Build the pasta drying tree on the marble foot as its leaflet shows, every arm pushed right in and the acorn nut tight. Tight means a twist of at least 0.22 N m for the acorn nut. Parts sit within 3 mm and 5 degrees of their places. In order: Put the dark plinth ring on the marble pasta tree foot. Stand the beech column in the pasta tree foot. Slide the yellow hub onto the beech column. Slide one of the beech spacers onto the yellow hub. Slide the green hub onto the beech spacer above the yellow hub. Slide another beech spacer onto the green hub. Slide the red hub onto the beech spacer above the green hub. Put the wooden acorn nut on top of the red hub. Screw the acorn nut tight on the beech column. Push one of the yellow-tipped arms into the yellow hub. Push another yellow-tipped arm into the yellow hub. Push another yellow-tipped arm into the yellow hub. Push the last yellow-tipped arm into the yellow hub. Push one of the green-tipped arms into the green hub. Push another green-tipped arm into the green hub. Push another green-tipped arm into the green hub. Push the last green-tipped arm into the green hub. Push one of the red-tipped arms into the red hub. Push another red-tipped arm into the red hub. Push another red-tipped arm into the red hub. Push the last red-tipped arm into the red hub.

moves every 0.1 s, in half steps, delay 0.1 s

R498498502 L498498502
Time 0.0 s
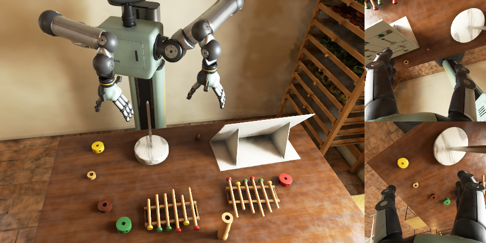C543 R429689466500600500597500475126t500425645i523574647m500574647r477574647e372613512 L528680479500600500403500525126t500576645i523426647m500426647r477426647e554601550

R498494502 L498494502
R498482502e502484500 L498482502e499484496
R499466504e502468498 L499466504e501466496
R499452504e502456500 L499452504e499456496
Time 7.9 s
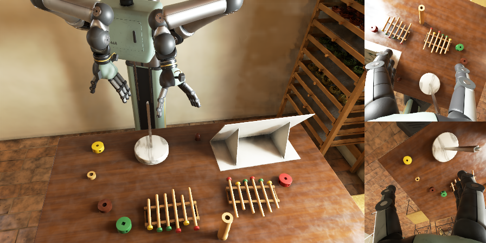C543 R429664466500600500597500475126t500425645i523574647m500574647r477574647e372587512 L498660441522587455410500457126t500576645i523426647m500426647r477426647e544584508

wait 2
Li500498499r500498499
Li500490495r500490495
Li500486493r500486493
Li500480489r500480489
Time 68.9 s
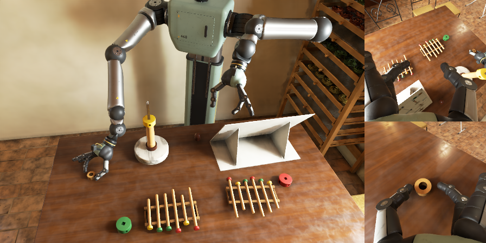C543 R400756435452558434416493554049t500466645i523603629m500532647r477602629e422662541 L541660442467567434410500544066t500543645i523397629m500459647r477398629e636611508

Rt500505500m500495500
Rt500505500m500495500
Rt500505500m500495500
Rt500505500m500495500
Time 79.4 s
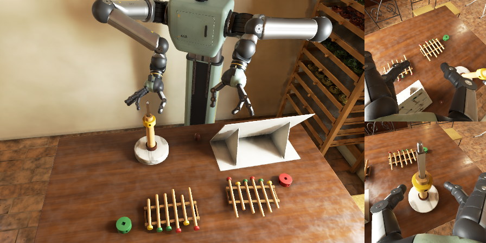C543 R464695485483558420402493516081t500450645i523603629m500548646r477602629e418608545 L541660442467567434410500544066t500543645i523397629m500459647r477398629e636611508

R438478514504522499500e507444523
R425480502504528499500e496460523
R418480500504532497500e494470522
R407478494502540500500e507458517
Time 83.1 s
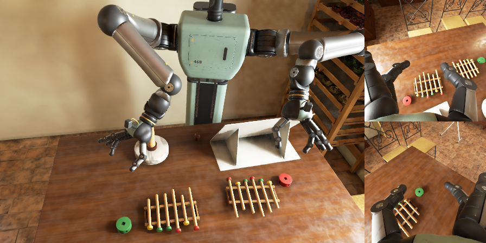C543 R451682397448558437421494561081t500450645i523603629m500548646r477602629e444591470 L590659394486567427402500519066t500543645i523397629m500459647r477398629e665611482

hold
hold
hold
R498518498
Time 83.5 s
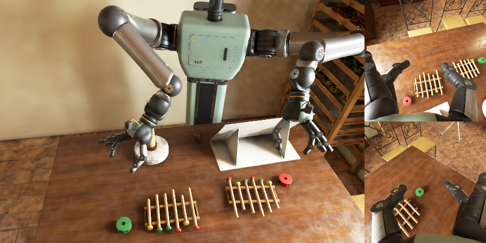C543 R452682396448558438421494561081t500450645i523603629m500548646r477602629e444592469 L591660393486567428402500519066t500543645i523397629m500459647r477398629e665611482

R498540490 L498498502
R497564482
R496580478
R496594478
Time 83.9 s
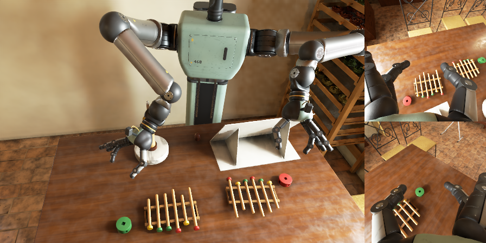C543 R451693393447558438421494561081t500450645i523603629m500548646r477602629e446600463 L591660393486567427402500519066t500543645i523397629m500459647r477398629e665611482

R498598478e503586465
R498598478e492602469
R495598476e482610479
R495598474e478614490
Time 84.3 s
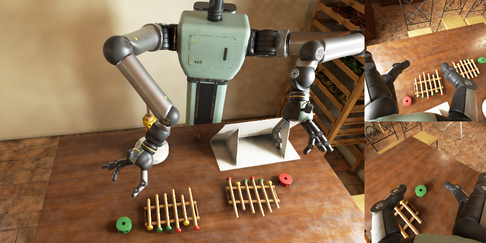C543 R451714387447558438421494561081t500450645i523603629m500548646r477602629e445621457 L591660393486567427402500519066t500543645i523397629m500459647r477398629e665611482

R495600474e481616496
R496590478e487604505
R497578482e493586507
R495558487e503554504
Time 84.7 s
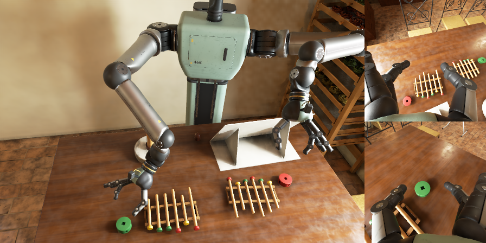C543 R450735381447558438421493561081t500450645i523603629m500548646r477602629e442643457 L591660393486567427402500519066t500543645i523397629m500459647r477398629e665611482

R498542490e510534500
R501520494
hold
hold
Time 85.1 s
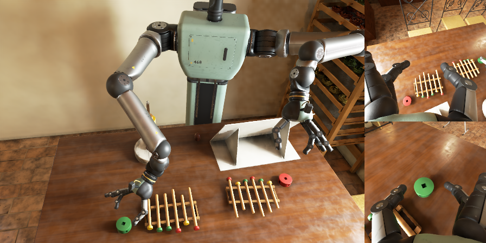C543 R450743379447558438421494561081t500450645i523603629m500548646r477602629e443647457 L591660393486567427402500519066t500543645i523397629m500459647r477398629e665612482

R496496503
hold
hold
hold
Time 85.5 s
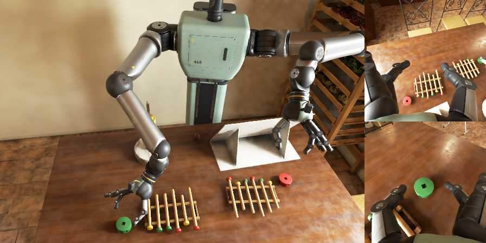C543 R450743379448558437421494561081t500450645i523603629m500548646r477602629e443647457 L591660393486567427402500519066t500543645i523397629m500459647r477398629e665612482

hold
R495516493t500502500m500498500
R489532486t500503500m500495500e511530502
R489540488t500513500i500497503m500481499r500496503e505538505
R490538492t500502500i500500499m500498500r500501500e509536504
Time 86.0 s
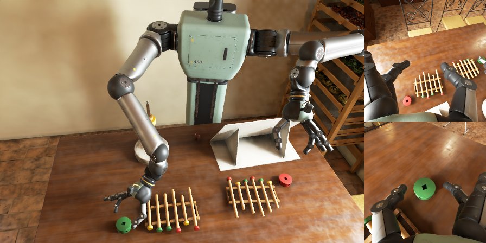C543 R448749377447558438421494561072t500453645i523602629m500543646r477602630e444652458 L591660393486567427402500519066t500543645i523397629m500459647r477398629e665611482

R493536497t500508500i500498501m500488499r500499501
R496532499t500497500i500501499m500507501r500502498
R498518500i500504496
R498504502i500504496
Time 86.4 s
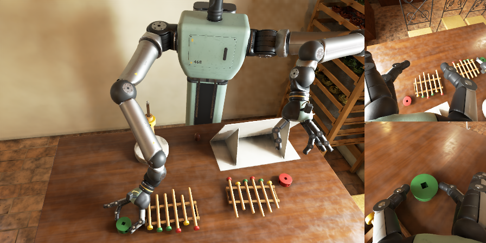C543 R447755376447558438421494561068t500456645i523599632m500541647r477602630e446656458 L591660393486567427402500519066t500543645i523397629m500459647r477398629e665611482

Ri500504496
Ri500502498
Rt500502500i500503497m500498500
Rt500505500m500496500
hold
Rt500505500m500495500
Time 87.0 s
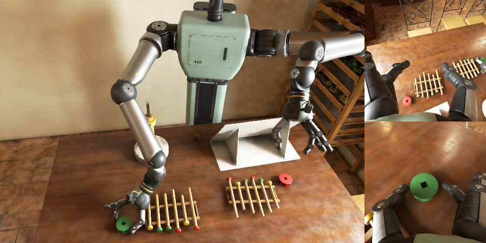C543 R447755376448558437421494561068t500456645i523598633m500542647r477602629e446656458 L591660393486567427402500519066t500543645i523397629m500459647r477398629e665611482

Rt500505500i500504496m500495500
Rt500505500m500495500
Rt500505500m500495500
Rt500505500m500495500
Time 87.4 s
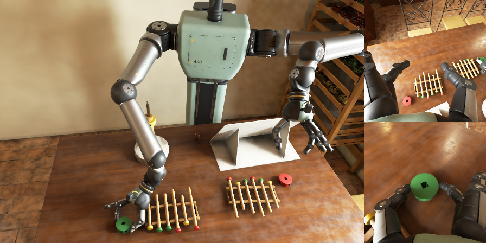C543 R447755376448558437421494561056t500462645i523598633m500536647r477602629e446656458 L591660393486567427402500519066t500543645i523397629m500459647r477398629e665611482

Rt500505500m500494500
Rt500505499i500504496m500491498r500500501
Rt500516497i500502499m500474493r500498502
Rt500527492i500498501m500460484r500495505
Rt500530491i500495504m500458482r500494505
Rt500531490i500494505m500457482r500494505
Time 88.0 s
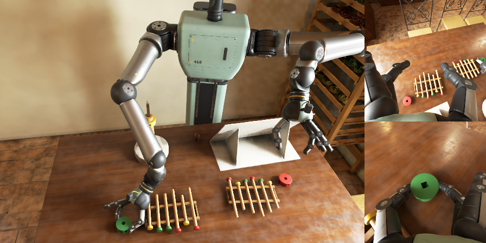C543 R447755376448558437421494561051t500464645i523597634m500532646r477600631e446656458 L591660393486567427402500519066t500543645i523397629m500459647r477398629e665611482

Ri500493505r500494505
Rr500494505
R498496502i500496503r500493505
R498482502i500495503
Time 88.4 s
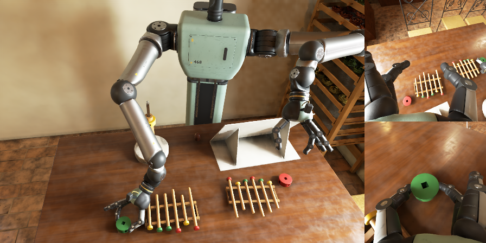C543 R447755376448558437421494561050t500465644i523590639m500533646r477593637e446656458 L591660393486567427402500519066t500543645i523397629m500459647r477398629e665611482

R498466502
R498454502i500498501r500497502
R498450502i500498501r500496502
R498456500
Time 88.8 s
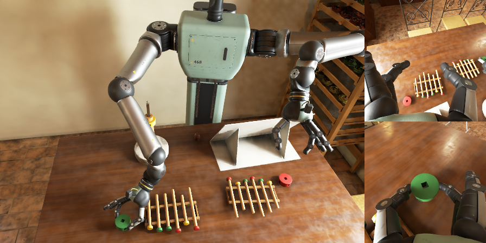C543 R447748376448558437421494561050t500465644i523586642m500533646r477588640e442651458 L591660393486567427402500519066t500543645i523397629m500459647r477398629e665611482

R498464500i500497501
R500480502i500497501r500497502
Ri500497501r500496502
R498498502500502500500i500496502
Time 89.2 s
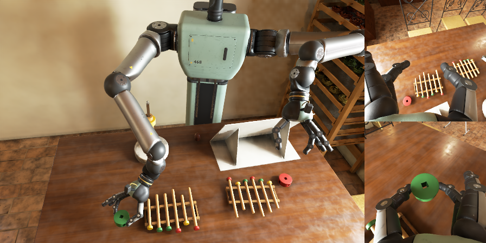C543 R447742376448558437421494561050t500465644i523582643m500533646r477584643e441648458 L591660393486567427402500519066t500543645i523397629m500459647r477398629e665611482

R498498502
hold
Ri500498501r500498501
hold
R505488503500498500500
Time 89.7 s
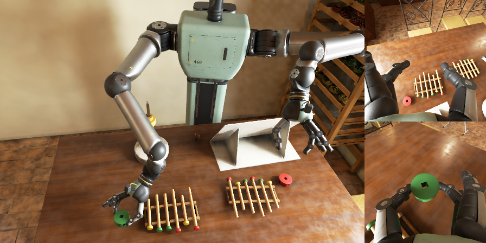C543 R447742376447558438421494561050t500465644i523579645m500533646r477580645e441648458 L591660393486567427402500519066t500543645i523397629m500459647r477398629e665611482

R511466504500494500500
R521442502502488500500
R529422502502482498500
R538406505502476498500
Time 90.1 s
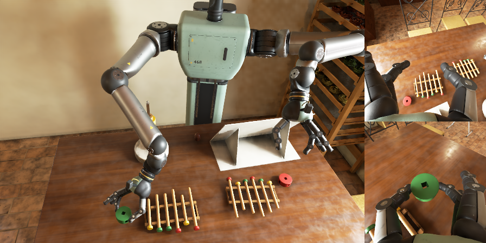C543 R452731376453559434416494554050t500465644i523578645m500533646r477579645e437640459 L591660393486567427402500519066t500543645i523397629m500459647r477398629e665611482

R540398504504472497500
R540396504504468497500
R540394504502466500500
R538394505500464500500
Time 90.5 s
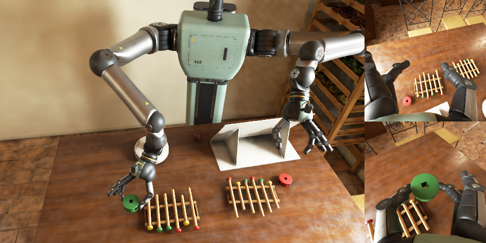C543 R461709376470560426406494533050t500465644i523578645m500533646r477579645e428624465 L591660393486567427402500519066t500543645i523397629m500459647r477398629e665611482

R538394505498464498500
R538396505498466498500
R538396505498468498500e473448540
R537402503498472500500
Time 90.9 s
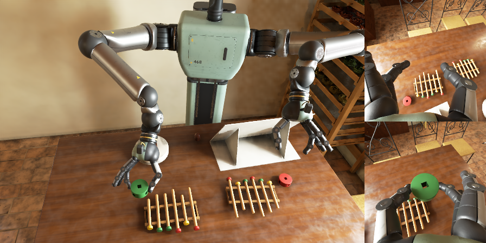C543 R470687377490559420401495509050t500465644i523578645m500533646r477579645e420611475 L591660394486567427402500519066t500543645i523397629m500459647r477398629e665611482

R535406503498474500500
R531422502498480500500
R521440502498488498500
R513462504498492498500
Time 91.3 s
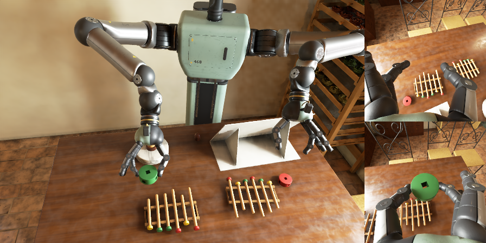C543 R477670377502558419400494494050t500465644i523578645m500533646r477579645e418605480 L591660394486567427402500519066t500543645i523397629m500459647r477398629e665611482

hold
hold
hold
R498498502
hold
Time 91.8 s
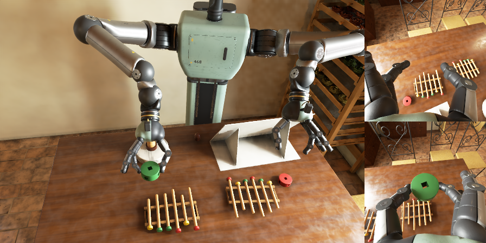C543 R478668377503558418400495492050t500465644i523578645m500533646r477579645e417604481 L591660393486567427402500519066t500543645i523397629m500459647r477398629e665611482

B494501496
B483503490
B470505483
B459508478
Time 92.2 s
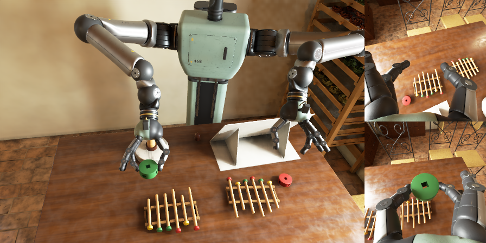C543 R474669384501558419400495495050t500465644i523578645m500533646r477579645e417604491 L588660397484568428402500522066t500543645i523397629m500459647r477398629e665611485

B449510472
B442511468
B439512466
B437513464
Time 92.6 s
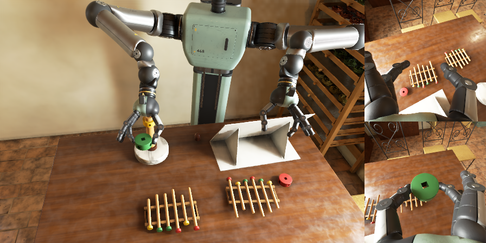C543 R467668415494558418400495504050t500465644i523578645m500533646r477579645e420604525 L582659418477567430405500531066t500543645i523397629m500459647r477398629e666611497

B438512464
B441511466
B447510470
B455509475
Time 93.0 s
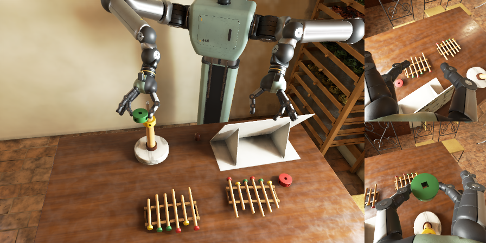C543 R462668448485557419401495514050t500465644i523578645m500533646r477579645e427604562 L576659439470567432408500540066t500543645i523397629m500459647r477398629e668611508

B464507480
B476505486
B488502493
hold
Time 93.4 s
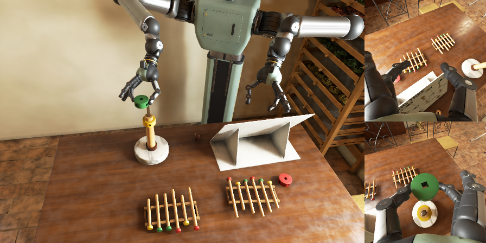C543 R462668462482557420402495519050t500465644i523578645m500533646r477579645e431605577 L575659448467567434410500544066t500543645i523397629m500459647r477398629e669611513

hold
hold
hold
hold
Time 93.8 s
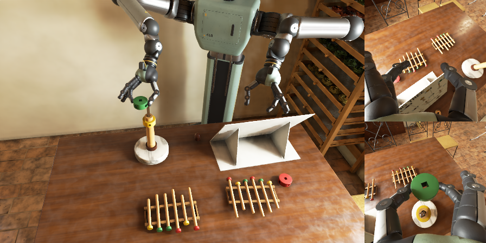C543 R461668461482558420402495519050t500465644i523578645m500533646r477579645e431604577 L574660447467567434410500544066t500543645i523397629m500459647r477398629e670611513

hold
hold
hold
R506502521
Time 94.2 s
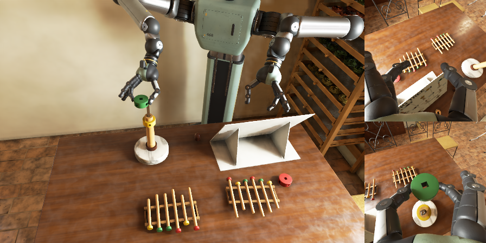C543 R461668462482558420402495519050t500465644i523578645m500533646r477579645e431604577 L575660448467567434410500544066t500543645i523397629m500459647r477398629e670611513

R515502544
R519502555 L501496506
R519506553500498500500
R514514540
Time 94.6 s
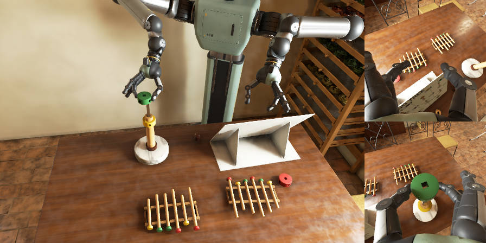C543 R465669472482558420402495518050t500465644i523578645m500533646r477579645e428604582 L575659448467567434410500544066t500543645i523397629m500459647r477398629e670611514

R506518521
R502522508
R501524504
R501522504
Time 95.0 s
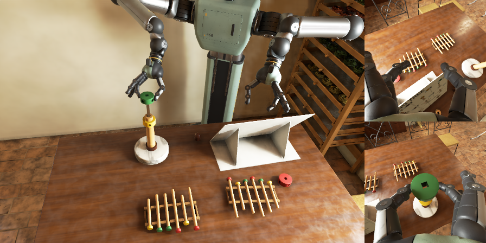C543 R466674474482558420402495518050t500465644i523578645m500533646r477579645e427607582 L575660448467567434410500544066t500543645i523397629m500459647r477398629e670611513

R501518504
R500518502
R500516502
R500510502
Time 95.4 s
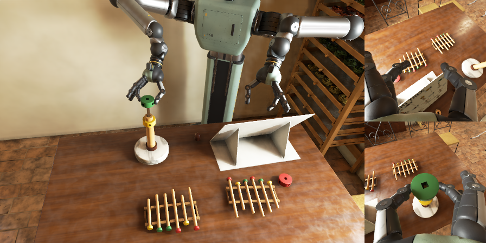C543 R466678474482558420402495518050t500465644i523578645m500533646r477579645e427609581 L575660448467567434410500544066t500543645i523397629m500459647r477398629e670611513

hold
hold
hold
hold
